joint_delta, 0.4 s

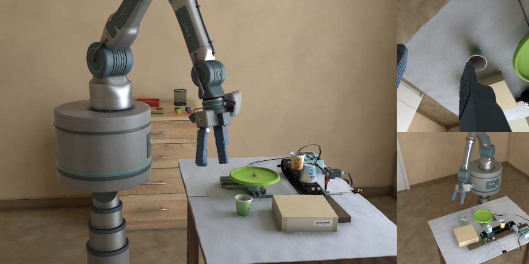R joints 52 35 117 -2 14 4, 362 -430 164, 15 -20 -97, 81 59 0, 70. Torso joints 230. Camera 123 -1725 592, 13 96 -25, 99 -13 1

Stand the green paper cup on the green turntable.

R418584446175466998500
